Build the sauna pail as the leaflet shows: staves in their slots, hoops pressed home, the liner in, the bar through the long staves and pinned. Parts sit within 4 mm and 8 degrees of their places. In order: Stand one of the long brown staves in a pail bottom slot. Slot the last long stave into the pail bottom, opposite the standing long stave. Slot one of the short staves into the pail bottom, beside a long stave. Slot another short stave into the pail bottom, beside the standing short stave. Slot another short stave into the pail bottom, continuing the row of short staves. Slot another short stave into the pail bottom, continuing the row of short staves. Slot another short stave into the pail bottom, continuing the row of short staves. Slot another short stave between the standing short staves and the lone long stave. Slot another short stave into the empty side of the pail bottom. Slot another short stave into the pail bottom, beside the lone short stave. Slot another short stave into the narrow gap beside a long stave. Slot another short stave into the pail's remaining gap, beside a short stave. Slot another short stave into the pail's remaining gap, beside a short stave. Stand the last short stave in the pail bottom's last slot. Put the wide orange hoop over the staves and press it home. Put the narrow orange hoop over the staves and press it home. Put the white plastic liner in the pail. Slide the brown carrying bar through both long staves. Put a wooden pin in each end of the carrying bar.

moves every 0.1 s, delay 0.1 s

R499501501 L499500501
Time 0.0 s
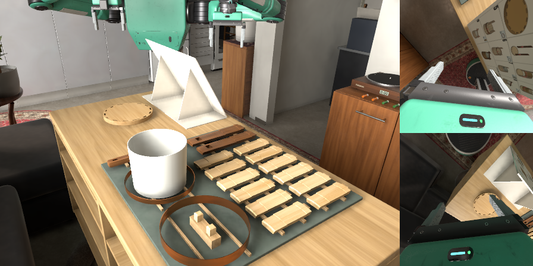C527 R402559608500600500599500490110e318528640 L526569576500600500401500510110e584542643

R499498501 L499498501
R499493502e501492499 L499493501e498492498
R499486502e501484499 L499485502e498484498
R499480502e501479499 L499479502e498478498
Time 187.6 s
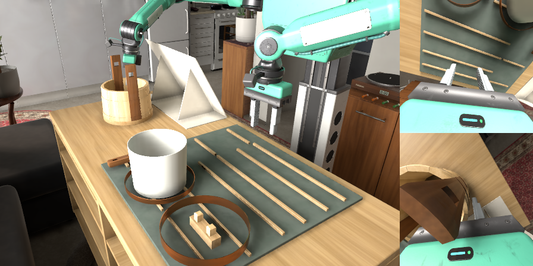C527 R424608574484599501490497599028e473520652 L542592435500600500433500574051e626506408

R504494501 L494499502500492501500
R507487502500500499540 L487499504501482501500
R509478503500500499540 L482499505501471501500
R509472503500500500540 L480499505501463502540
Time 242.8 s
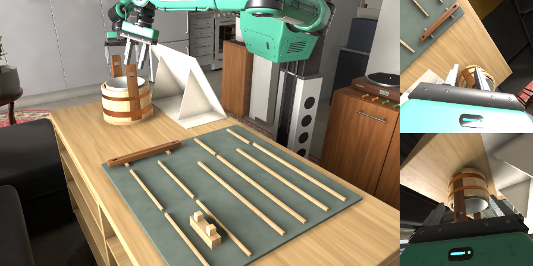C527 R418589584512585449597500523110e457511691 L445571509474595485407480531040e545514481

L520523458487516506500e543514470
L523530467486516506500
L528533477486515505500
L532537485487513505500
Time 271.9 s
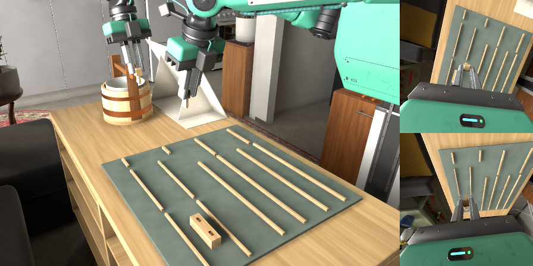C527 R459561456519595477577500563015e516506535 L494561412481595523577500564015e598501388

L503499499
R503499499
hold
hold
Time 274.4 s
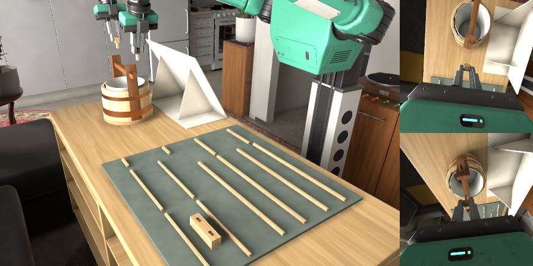C527 R418561566516595474585500553015e485506636 L448561518484596525585500553015e548501480

B497476494
B499484496
hold
hold
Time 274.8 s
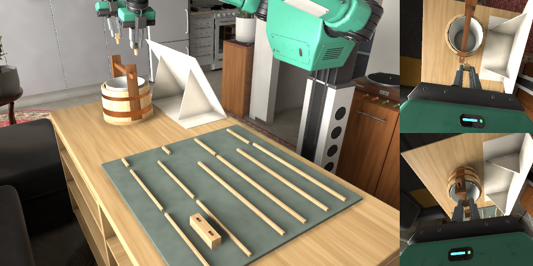C527 R416560578515595474586500551015e482506648 L445560529484595525585500552015e542501492

R494506504500500500500
R497502503
hold
hold
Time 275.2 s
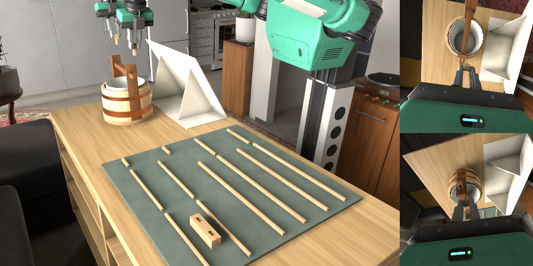C527 R415561579515596475586500551015e481507649 L443560531484595526585500552015e540502494

hold
hold
hold
hold
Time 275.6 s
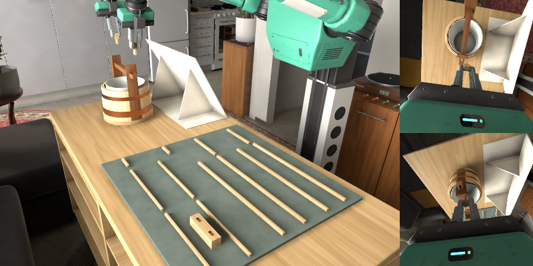C527 R415560579515596475586500551015e481507649 L443560531484595526585500552015e540502494

R495511500 L499510497
R492521499 L499519493
R493528496500499500500 L497527493500499500500
R495528495 L495528496
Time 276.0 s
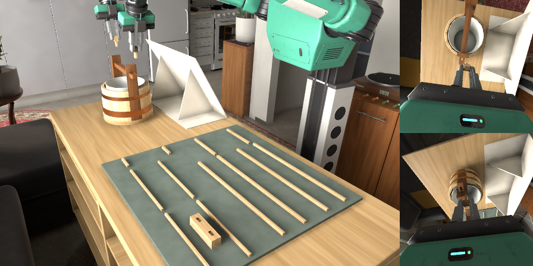C527 R414564579515596475586500551015e480509647 L444564529484595526585500552015e541504493

R498523497 L496523500
R499515499 L497515502
R500507500 L498507502
R499503500 L498503501
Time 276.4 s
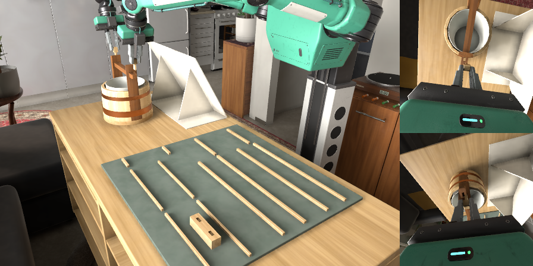C527 R413574577515596475585500552015e479514646 L443573528484595525585500553015e539508492

hold
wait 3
R499501501
hold
L498502501
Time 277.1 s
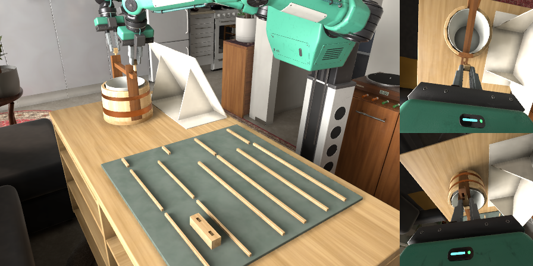C527 R413574577515596475585501552015e479514646 L443574528484595525585500553015e539509492

L496503502
L495503502
hold
hold
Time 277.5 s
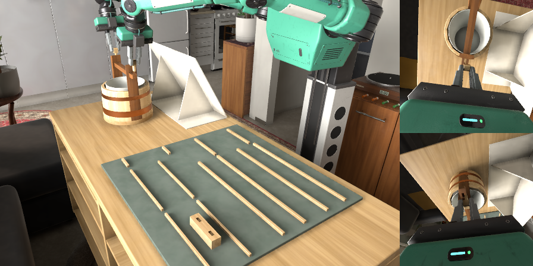C527 R413574577515596475585501552015e479514646 L442574529484595525585500553015e538510493

hold
R498502500 L498501501
R497503499 L496502502
R497504498 L495503503
R496504498499500499500 L494503504
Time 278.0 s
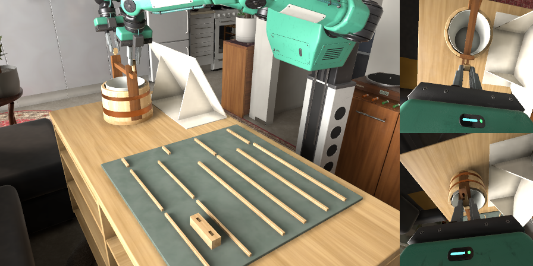C527 R413574577515596475585501552015e479514646 L441574529484595525585500553015e538510493

R496504498 L494503504
R497505498 L494504504
R497505498 L495504503
R497505499 L496504503500500499500
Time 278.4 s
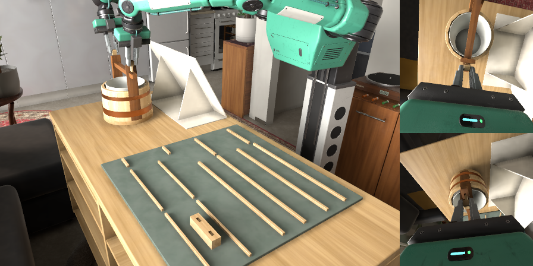C527 R412576575515595474585500552015e479516644 L439575530484595525585500553015e537512496

R498506500 L496505502
R499506501 L497506502
R499506501 L498506501
R499501501 L499501501
